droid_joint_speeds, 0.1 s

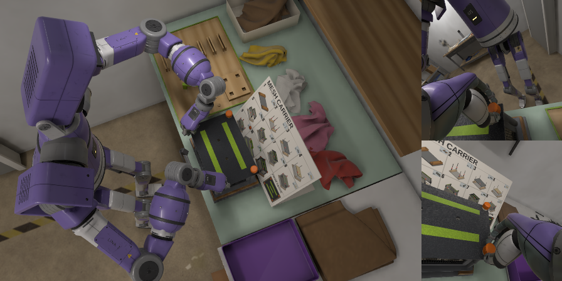R joints 58 43 -65 124 20 -90 76, 433 -121 188, 0 1 -100, 99 -15 0, 17, tips 15 30 124, 24 62 126, 6 63 125, -10 42 56. L joints 76 41 -75 96 105 -87 -92, 363 110 187, 1 -1 -100, 79 61 0, 17, tips 15 -31 124, 24 -63 125, 6 -63 125, -10 -43 55. Torso joints 504. Base. Camera 454 -413 1414, -2 35 -94, 100 -8 -5

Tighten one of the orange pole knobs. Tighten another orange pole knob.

[-0.08, -0.28, 0.10, -0.12, -0.18, -0.57, 0.52, 0.97, -0.020, -0.109, 0.050, 0.014, 0.074, 0.030, 0.000, 0.050, 0.020, 0.000, 0.000, 0.000, 0.05, -0.19, -0.07, -0.08, -0.07, -0.35, -0.53, 0.98, -0.001, 0.110, 0.049, 0.010, -0.060, 0.020, 0.000, -0.060, 0.030, 0.000, 0.000, 0.000, 0.000, 0.000, 0.000, 0.00]
